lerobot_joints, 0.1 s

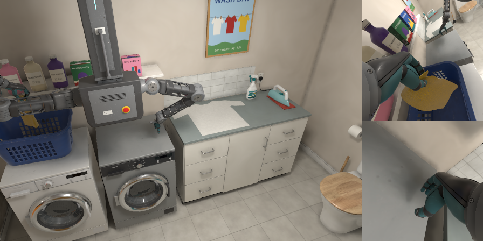R joints -17 77 -49 127 -21 -47 95, 269 -312 947, 1 -1 -100, 100 1 1, 54, tips 15 12 124, 21 81 125, 4 82 125, -13 82 122. L joints 73 113 -65 98 137 -87 -81, 318 559 1377, 9 -1 -100, -36 93 -5, 9, tips 14 -37 123, 21 -62 125, 4 -60 124, -13 -59 123. Torso joints 756. Base. Camera -1373 17 2166, 79 -26 -56, -32 -95 -1
{"right_j1.pos": -17.4, "right_j2.pos": 77.0, "right_j3.pos": -49.3, "right_j4.pos": 126.8, "right_j5.pos": -20.6, "right_j6.pos": -46.6, "right_j7.pos": 94.9, "right_grip.pos": 57, "right_thumb_x.pos": 14.6, "right_thumb_y.pos": 12.1, "right_thumb_z.pos": 124.2, "right_index_x.pos": 21.2, "right_index_y.pos": 81.5, "right_index_z.pos": 125.1, "right_middle_x.pos": 3.5, "right_middle_y.pos": 81.6, "right_middle_z.pos": 125.1, "right_ring_x.pos": -12.8, "right_ring_y.pos": 82.0, "right_ring_z.pos": 121.7, "left_j1.pos": 72.7, "left_j2.pos": 113.4, "left_j3.pos": -64.6, "left_j4.pos": 98.4, "left_j5.pos": 136.7, "left_j6.pos": -87.5, "left_j7.pos": -80.9, "left_grip.pos": 9, "left_thumb_x.pos": 13.8, "left_thumb_y.pos": -37.2, "left_thumb_z.pos": 122.6, "left_index_x.pos": 20.8, "left_index_y.pos": -61.8, "left_index_z.pos": 125.4, "left_middle_x.pos": 3.6, "left_middle_y.pos": -60.3, "left_middle_z.pos": 124.2, "left_ring_x.pos": -12.6, "left_ring_y.pos": -59.5, "left_ring_z.pos": 122.8, "t1.pos": 755.6, "forward.pos": 0.0, "left.pos": 0.0, "turn_left.pos": 0.0}

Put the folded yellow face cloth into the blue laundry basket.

{"right_j1.pos": -17.4, "right_j2.pos": 77.2, "right_j3.pos": -49.2, "right_j4.pos": 126.7, "right_j5.pos": -20.6, "right_j6.pos": -46.4, "right_j7.pos": 95.0, "right_grip.pos": 57, "right_thumb_x.pos": 14.8, "right_thumb_y.pos": 12.7, "right_thumb_z.pos": 124.1, "right_index_x.pos": 21.2, "right_index_y.pos": 81.7, "right_index_z.pos": 125.1, "right_middle_x.pos": 3.6, "right_middle_y.pos": 80.8, "right_middle_z.pos": 125.1, "right_ring_x.pos": -12.7, "right_ring_y.pos": 82.2, "right_ring_z.pos": 121.7, "left_j1.pos": 72.7, "left_j2.pos": 113.4, "left_j3.pos": -64.7, "left_j4.pos": 98.5, "left_j5.pos": 136.7, "left_j6.pos": -87.3, "left_j7.pos": -80.8, "left_grip.pos": 0, "left_thumb_x.pos": 16.2, "left_thumb_y.pos": -46.2, "left_thumb_z.pos": 119.6, "left_index_x.pos": 20.5, "left_index_y.pos": -54.5, "left_index_z.pos": 123.2, "left_middle_x.pos": 3.7, "left_middle_y.pos": -58.6, "left_middle_z.pos": 123.3, "left_ring_x.pos": -13.0, "left_ring_y.pos": -57.3, "left_ring_z.pos": 121.1, "t1.pos": 755.6, "forward.pos": -1.1, "left.pos": 36.8, "turn_left.pos": 0.4}
